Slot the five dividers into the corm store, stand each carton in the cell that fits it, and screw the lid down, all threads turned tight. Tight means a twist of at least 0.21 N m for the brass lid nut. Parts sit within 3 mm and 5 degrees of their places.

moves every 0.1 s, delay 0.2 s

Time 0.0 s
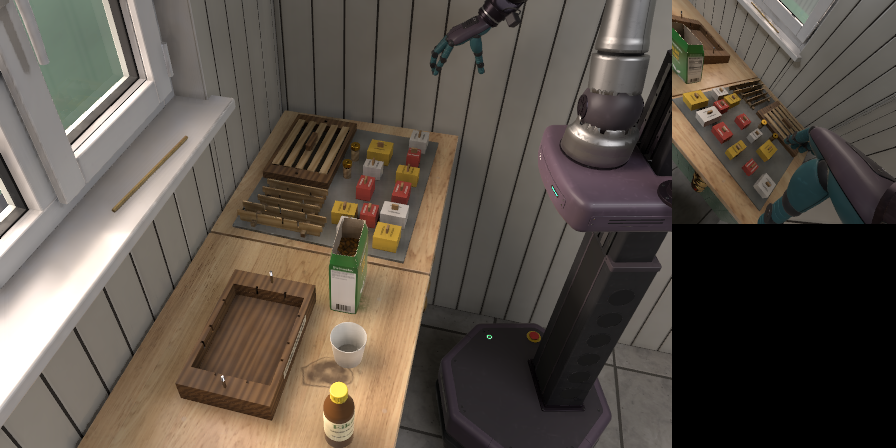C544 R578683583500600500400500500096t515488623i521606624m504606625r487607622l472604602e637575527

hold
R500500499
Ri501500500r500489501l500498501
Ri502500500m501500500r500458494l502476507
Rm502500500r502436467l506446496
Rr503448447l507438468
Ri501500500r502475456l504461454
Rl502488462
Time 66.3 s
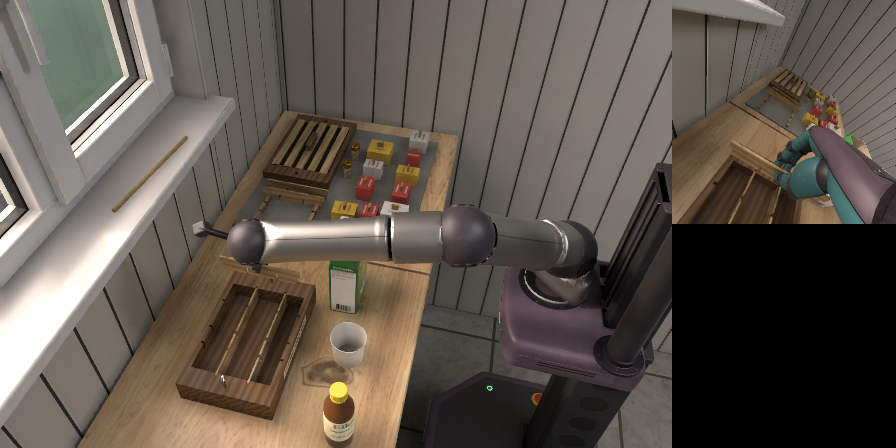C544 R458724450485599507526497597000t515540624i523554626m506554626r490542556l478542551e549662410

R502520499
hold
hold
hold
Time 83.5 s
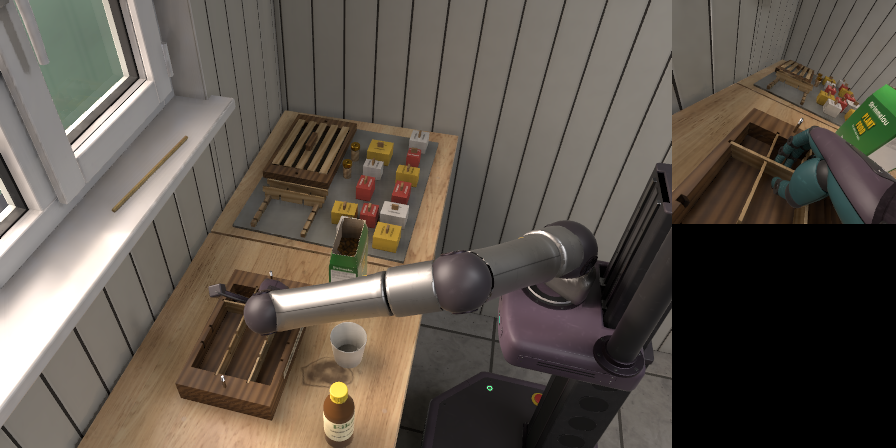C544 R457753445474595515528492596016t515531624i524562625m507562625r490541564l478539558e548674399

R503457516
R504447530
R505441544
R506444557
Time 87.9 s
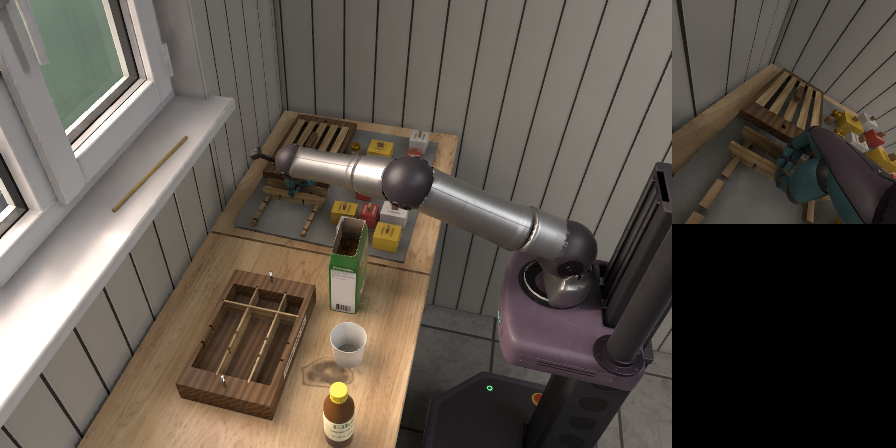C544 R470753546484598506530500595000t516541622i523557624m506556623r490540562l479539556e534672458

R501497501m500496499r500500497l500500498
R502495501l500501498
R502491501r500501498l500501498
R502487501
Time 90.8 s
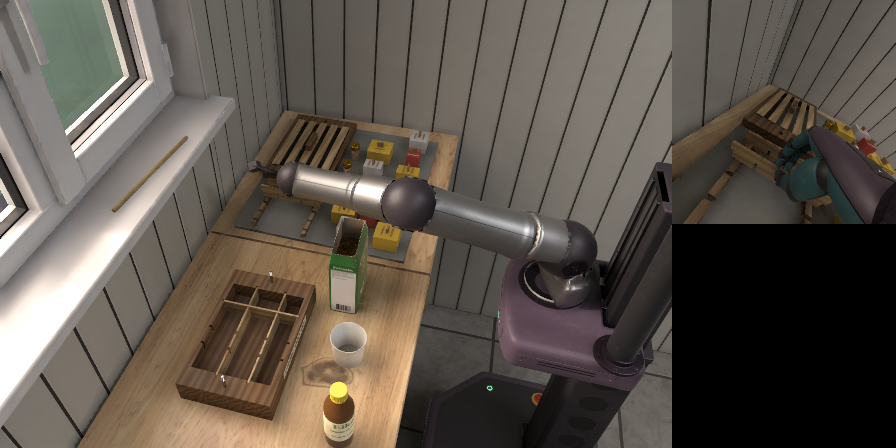C544 R469749542481595523526482595000t516541623i523557624m506555624r490543556l478542551e533673444

R501503503489502499500t500499500m500501500
R501503504485503499500
R500502504484503499500
R500501503488502499500
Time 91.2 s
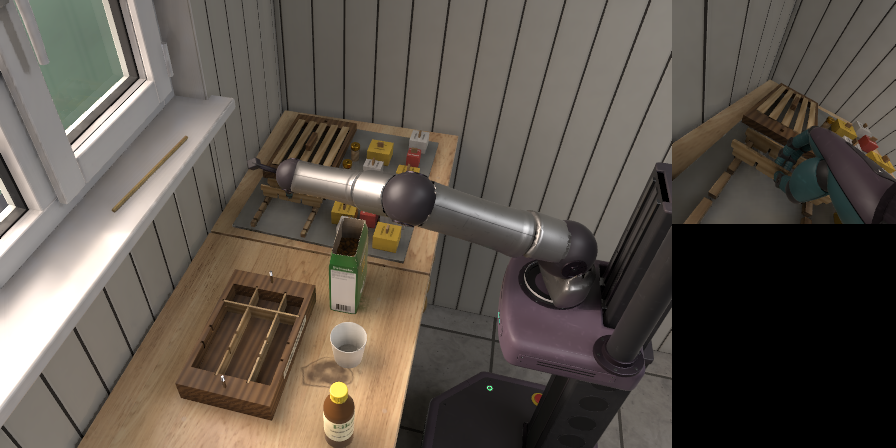C544 R469750542482597517527488596003t516539623i523558624m506557624r490543556l478542551e533673447

hold
Ri500498500
Rt499500501i500499501m500497501r500497510l501497509
hold
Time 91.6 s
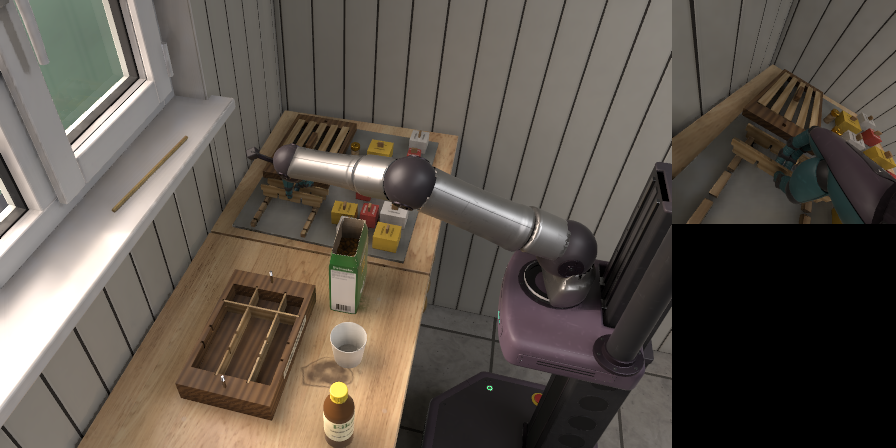C544 R469751543483598505529500596003t516539623i523558624m507557624r490543556l478542551e534671456

Rt499500501i500498501m500497501
R501498500t500497501i500496500m500501500
R501495500i500495500
R501490500i500495500
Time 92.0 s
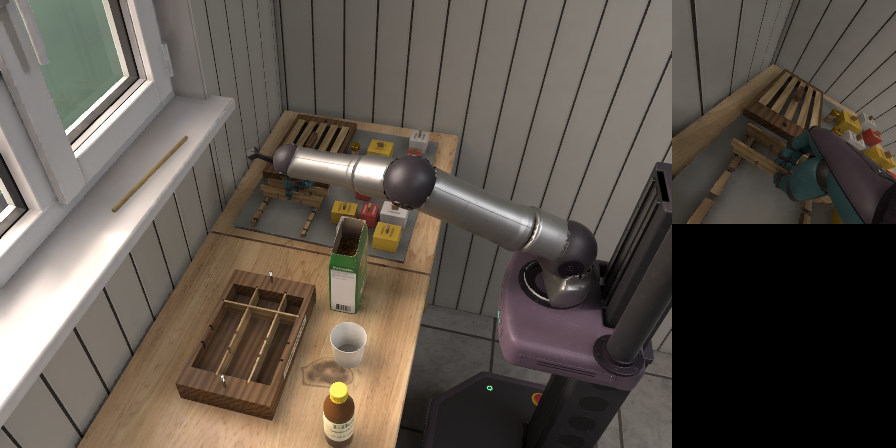C544 R469751543483598505529500596003t515538624i523557625m507555625r490540565l479539560e534671456

R502486500t500504499i500499499m500498499
R502483500t501510497i499498498m499495498r500500498l500500498
R502483500t501515495i499496497m499492497r500500497
R501488500l501500497
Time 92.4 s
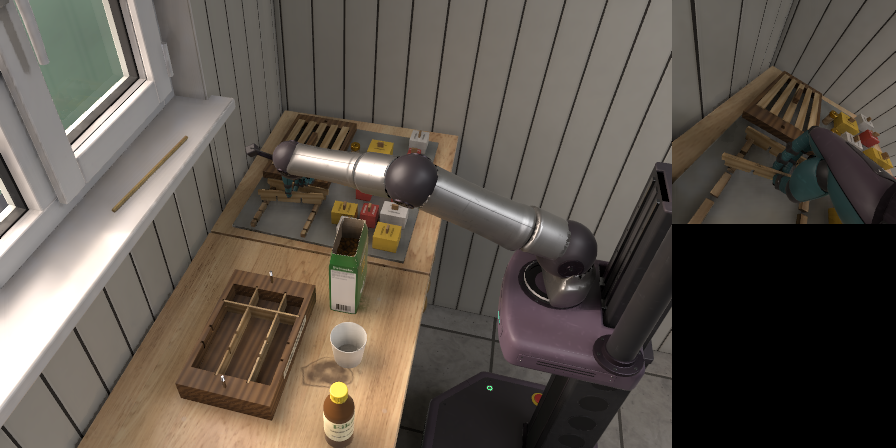C544 R469748543483598505529500596003t515536625i524552626m507556625r490540566l479539560e535670456

R501493500t501509497r500500497l501501497
Rt500498502i500499501m501499502r500500503l500500502
R501500500t500499502
Rt500500501i500498501
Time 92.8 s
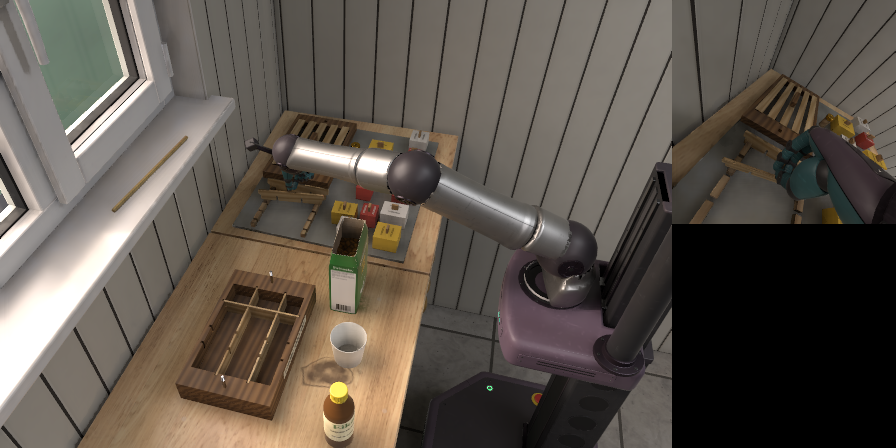C544 R469744543483598505529500596000t515544622i523552624m506551623r490540562l479539556e536668456

Rt500505498i500498499m499498499r500500501
Rt501511496i499495498m499495497r500500497l501501498
Rt501515494i498493497m499493496
Rt501513495i498494498m500494497r500500498
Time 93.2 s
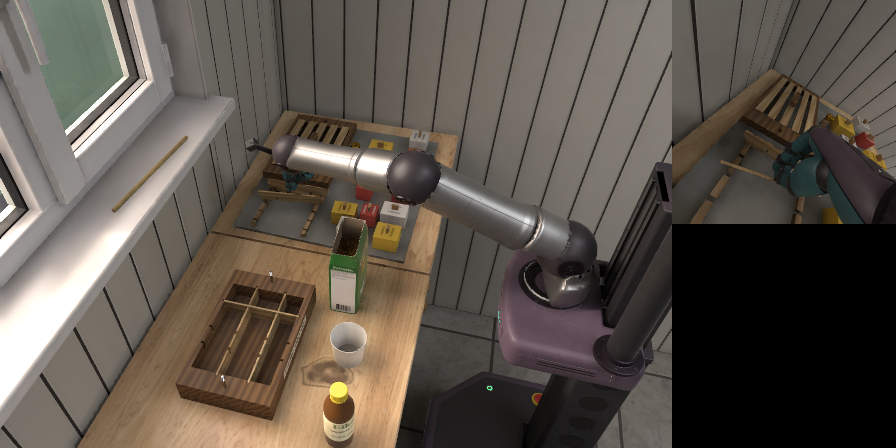C544 R469744543483598505529500596000t516542624i524551625m506551625r490540566l479539560e536668456

R502497500501499500500t500503498i499500499m500501499
R502496499502498500500t500490501i501510501m500511501r500500502l500499501
R501496497504496499500t499483501i502514500m500513500l500500502
R501499495507494499500i502514501m500514501r500500502l500500502
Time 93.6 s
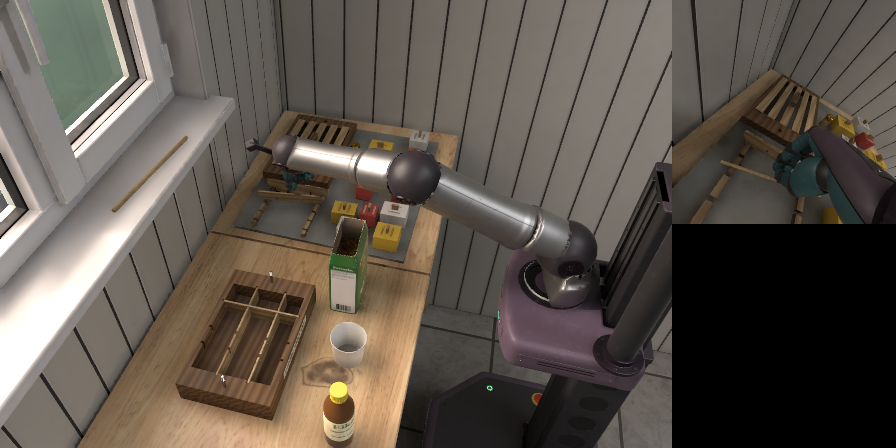C544 R469744543484598505529500596000t516543623i523552625m506551624r490540563l479540558e536668456

R501502494510492499500i499508500l500500501
R502504494511491499500r500500501
R502506494511492499500m500502500
R502508496509493499500
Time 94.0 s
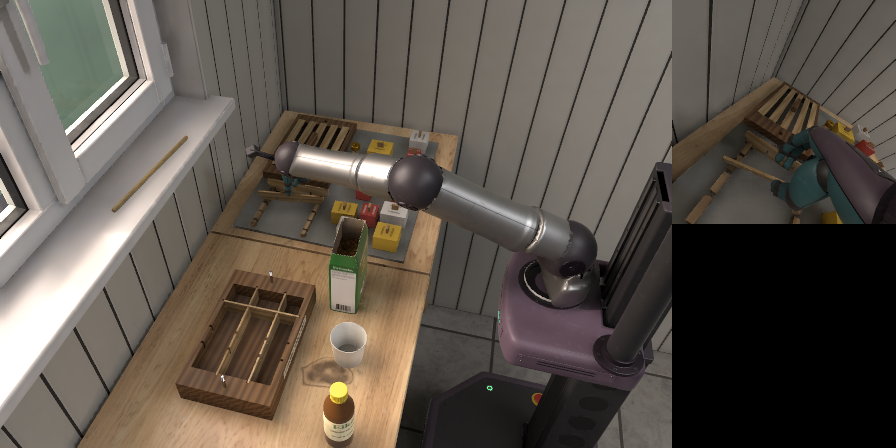C544 R469744541484598512522492597024t515527624i524567626m506566625r490540566l479539560e536667451

R501511499506495499500
R500512501504497500500
R498514502
R498513503
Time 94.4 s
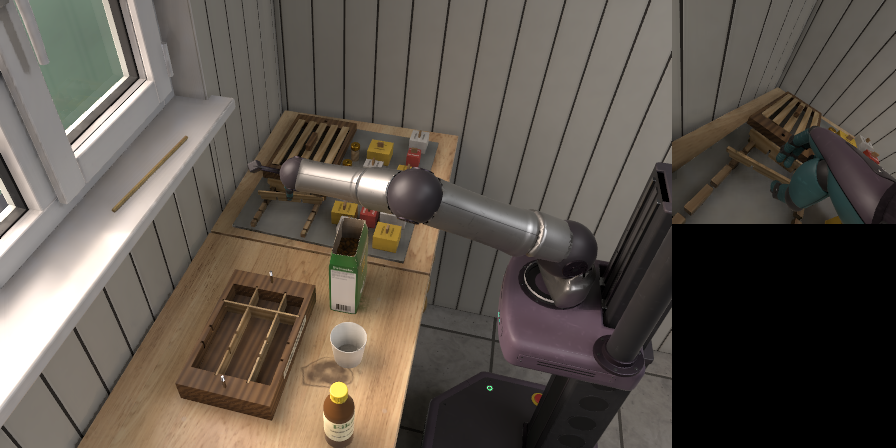C544 R469747540484597520514482597025t515527624i523567626m506567625r490540566l479539560e535669445

R499509502
hold
hold
hold
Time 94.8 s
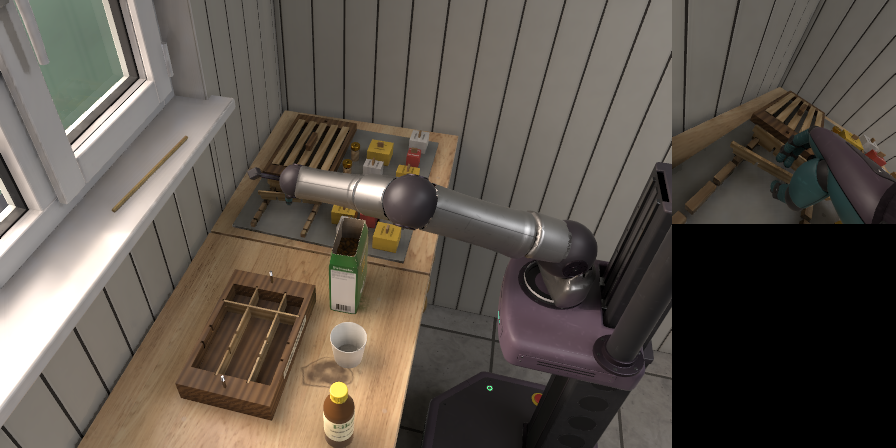C544 R468751541484596521514481597025t515527624i523567626m506567625r490540566l479539560e533672444

R501499501t500506500i500494500m500495500
hold
Ri500494500m500495500
Rt500505500i500494500m500495500
R501499500t500504500i500494500m500495500
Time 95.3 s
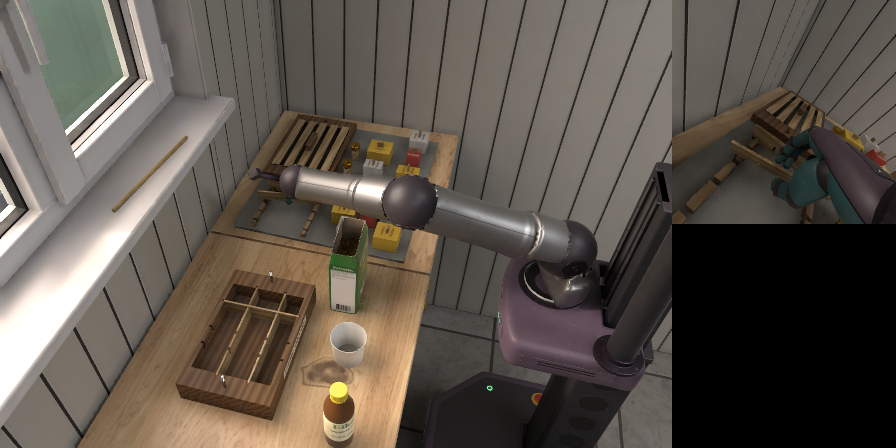C544 R468751541484596521514481597017t515531624i523563626m506564625r490540566l479539560e533673444

Rt500504500i500494500m500495500
Rt500505500i500494500m500495500
Rt500505500i500494500m500495500
Rt500505500i500497499m500495500
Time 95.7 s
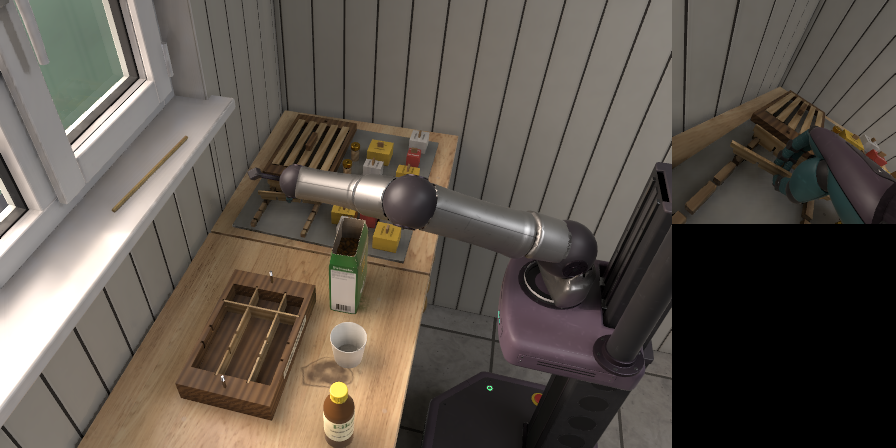C544 R468751541484596521514481597006t515536624i523556626m506558625r490540566l479539560e533673444

Rt500503499i500496499m500499500
Rt501508497i499494497m500498498r500500499l500500499
Rt502515494i498494497m499496497r500500497l500500497
R501498500t502518493i498494497m499495497l501500497
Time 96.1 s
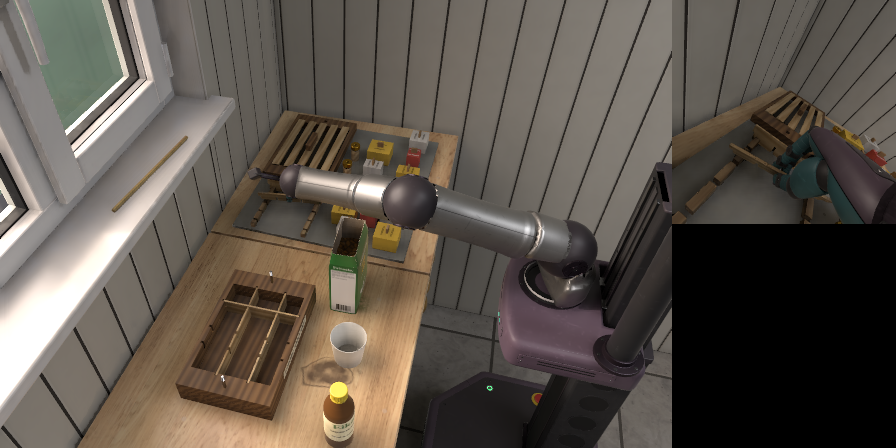C544 R468751541484596521514481597001t515537625i524552626m506554626r490540566l479539560e533672444

R501492501499500500500r500500497
R502486502497500500500t502516494r500500497l501501498
R502483504494500500500l501500498
R501484505491500500500r500500497l500500498
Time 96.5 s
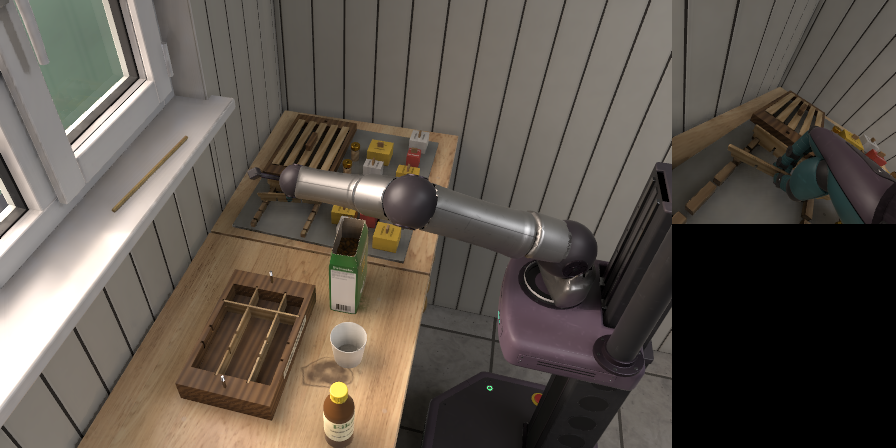C544 R468751541484596521514481597000t514538624i524551626m506553624r490540563l479539557e533672444

R501485506489499501500r500500497l500500498
R501488506489499501500
R502489505490500501500t504515495r500501497l500501498
R502492504491500500500
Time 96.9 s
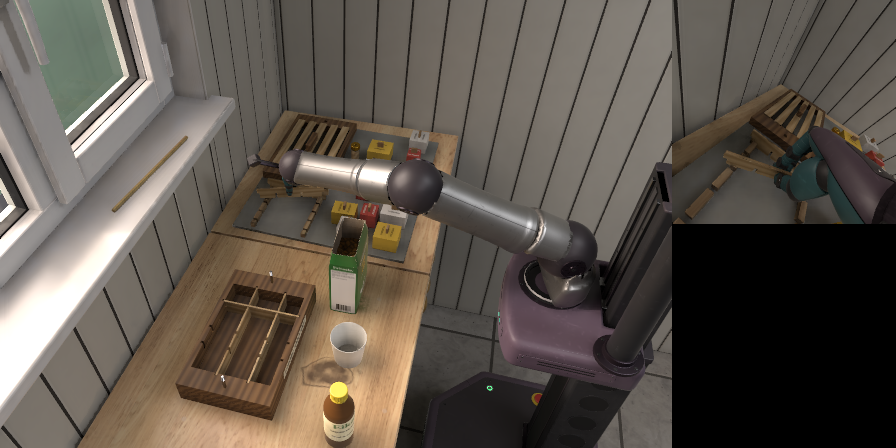C544 R468746542484598513514489598000t514538624i523550626m506554625r490540560l479540554e536667450

hold
Rr499501499l500501499
hold
hold
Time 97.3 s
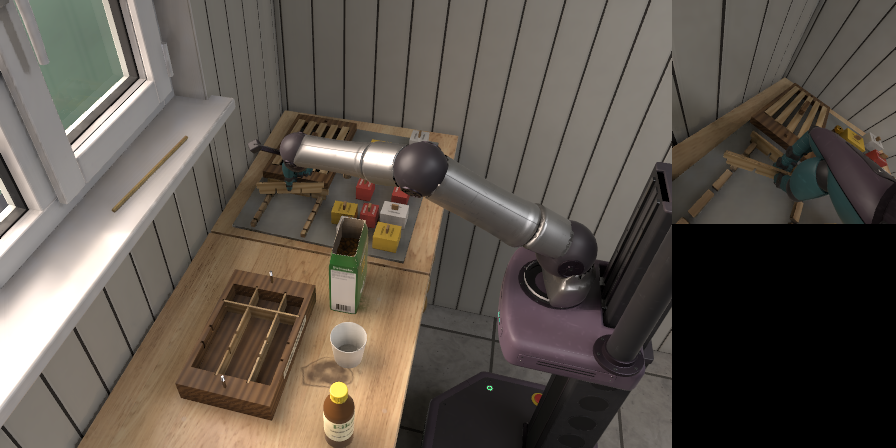C544 R469743543483599503513500599000t514538624i523550626m506554625r490541557l479541552e538663457

Rr500502499l500501499
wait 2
R500492494
R499482487
R497467475
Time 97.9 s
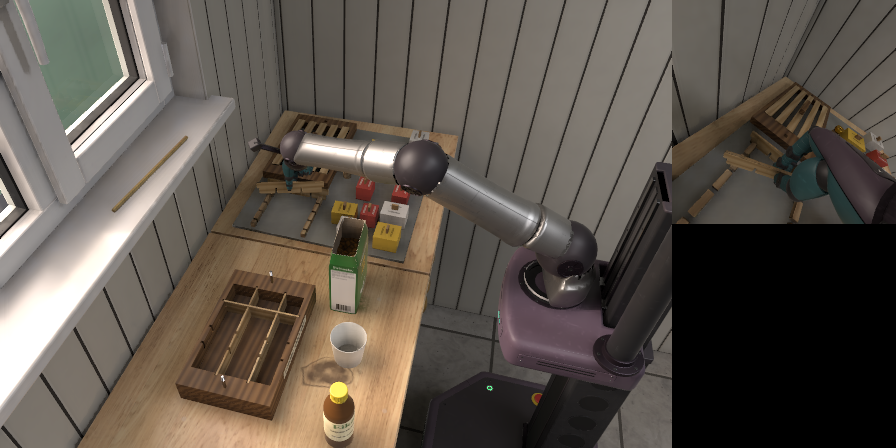C544 R469743543483599502513500599000t514538624i523550626m506554625r490543556l478542551e538663457

R496456465500498500500
R495452452500491500500
R495454443500482500500
R495466440500473500500
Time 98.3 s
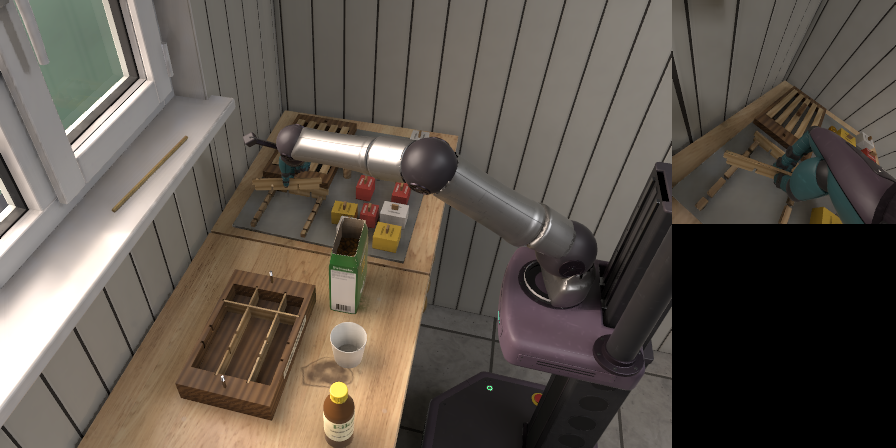C544 R467732535483598502512500599000t514538624i523550626m506554625r490543556l478542551e541658453

R495477443500468500500
R496489449500465499500
R495495454500463499500
R496498456500463500500
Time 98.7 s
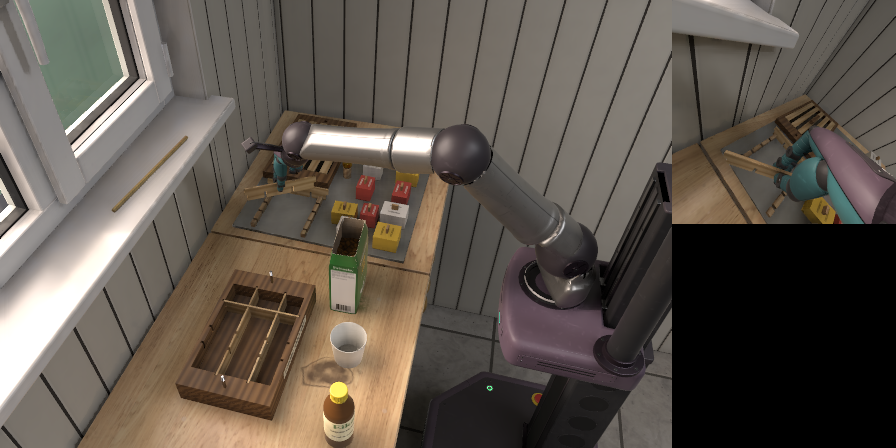C544 R465721515483599497482500598000t514538624i523550626m506554625r490543556l478542551e551646444

R496499457500463500500
R496499457500463500500
R495499458500463500500
R494498458500463500500
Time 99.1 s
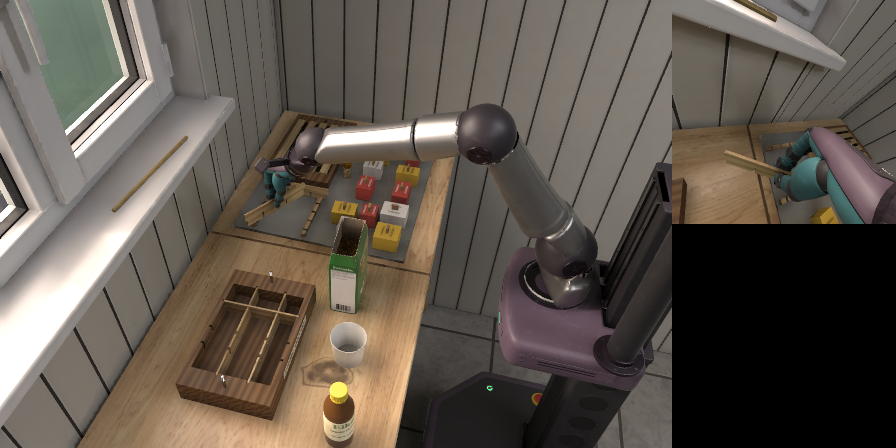C544 R463721500487599491443500582000t514538624i523550626m506554625r490543556l478542551e561637446

R493498458500463501500t505516495
R494497456500463501500
R495498456500463501500
R496498456500463500500
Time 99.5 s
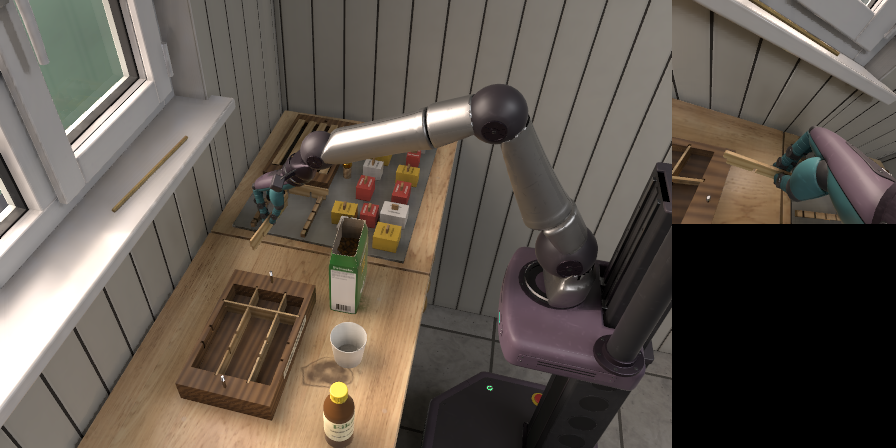C544 R460721485492599487414500550000t514538624i523550626m506554625r490543556l478542551e567634455

R496499456500463500500
R495499455500463500500
R496499454500463500500
R495499455500463500500
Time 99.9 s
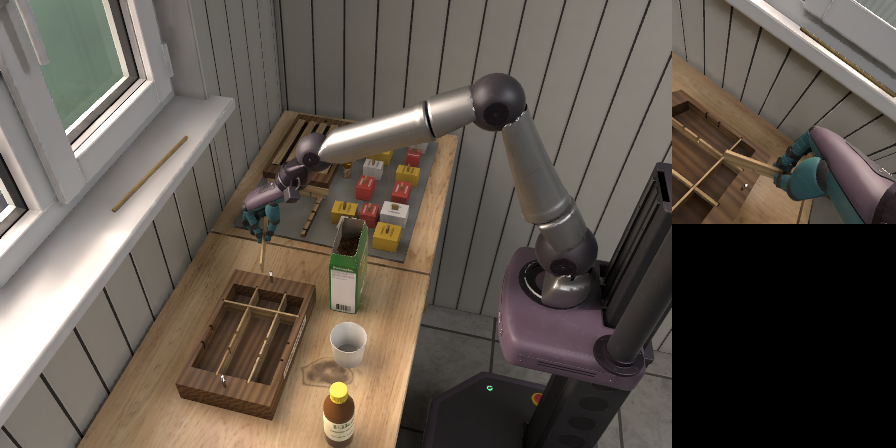C544 R459720470498599486400499510000t514538625i523550626m506554625r490543556l478542551e568634466

R495499456500463500500
R495500457499463500500
R495499457499464500500
R495499457499464500500
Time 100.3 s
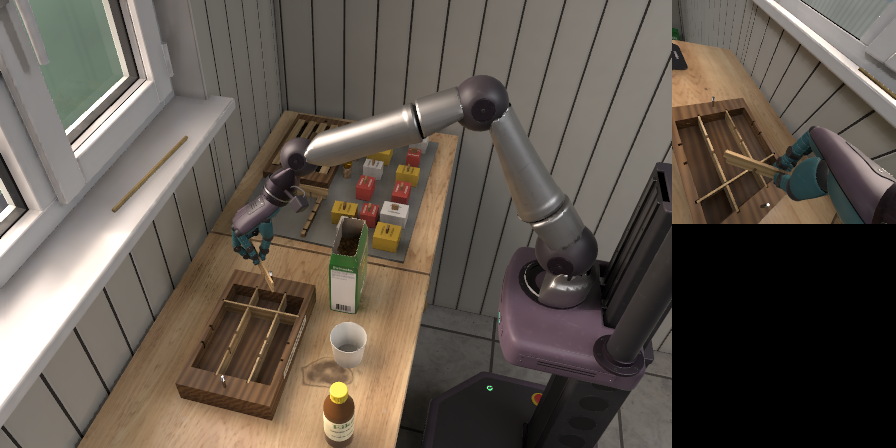C544 R457720454504599487405500467000t514538625i523550626m506554625r490543556l478542551e564640474

R495500456500463501500
R495504455500463501500
R495512456500464501500
R496528462500470500500
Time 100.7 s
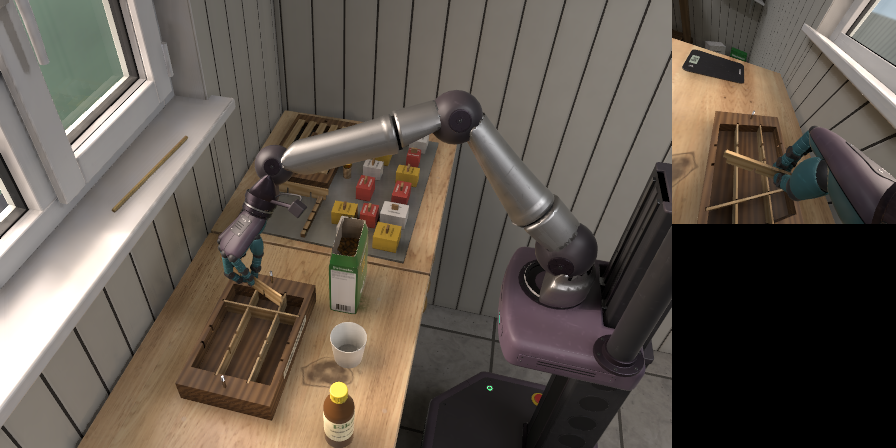C544 R455720440509599490428500431000t514538625i523550626m506554625r490543556l478542551e555649477

R498542471500477500500
R500545483500487500500
R501537493
R502521499
